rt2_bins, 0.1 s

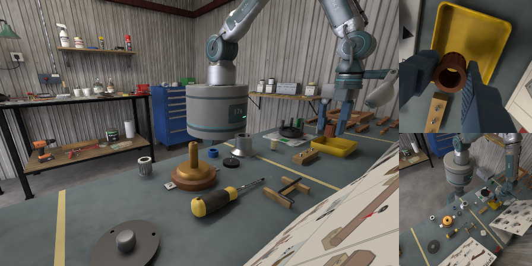R 573 -22 929, 0 0 -100, 100 -8 0, 33. Base. Camera 709 -718 1103, -73 61 -30, 65 76 -1

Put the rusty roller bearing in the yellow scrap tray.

0 133 132 124 128 128 128 255 128 128 128
